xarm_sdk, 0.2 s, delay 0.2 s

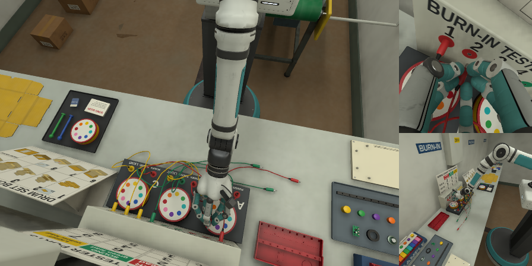R 803 106 148, 79 3 -61, -23 -91 -34, 17, tips 0 -17 147, 16 -5 146, 9 13 146, -9 15 147, -16 -6 147. Base. Camera 808 116 819, -37 -15 -92, -24 97 -6
arm.set_servo_cartesian([802.9, 105.8, 147.7, -150.6, -45.8, -36.3])
arm.set_gripper_position(91)
arm.move_thumb(0.0, -16.5, 146.7)
arm.move_index(15.5, -4.8, 146.4)
arm.move_middle(9.1, 12.9, 146.2)
arm.move_ring(-9.1, 14.5, 146.6)
arm.move_little(-15.9, -6.4, 146.6)
base.move(0.0, 0.0, 0.0)

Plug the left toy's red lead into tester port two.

arm.set_servo_cartesian([811.2, 104.6, 140.7, -149.8, -45.5, -36.5])
arm.set_gripper_position(73)
arm.move_index(15.8, -4.9, 146.5)
arm.move_middle(9.2, 13.2, 146.4)
arm.move_ring(-9.4, 6.7, 143.9)
arm.move_little(-11.9, 0.6, 144.6)
base.move(0.1, 0.0, 0.0)
